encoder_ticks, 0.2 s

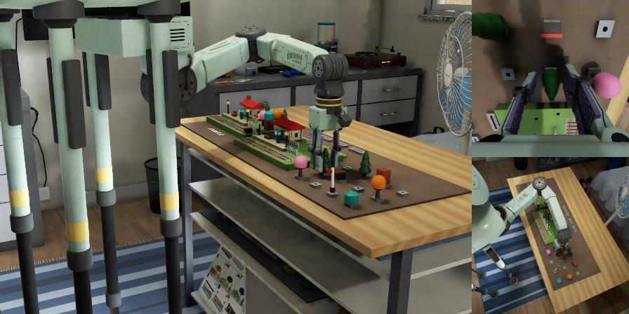R joints -12 103 89 122 79 84 -1, 488 -310 40, 0 0 -100, -95 32 0, 43. Torso joints 618. Base. Camera -673 -1133 478, 68 67 -29, 70 -71 0
1910,3216,3061,3439,2941,3004,2039,43,618,0,0,2048

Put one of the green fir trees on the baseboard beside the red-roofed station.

1910,3216,3062,3440,2942,3003,2039,21,618,0,0,2048
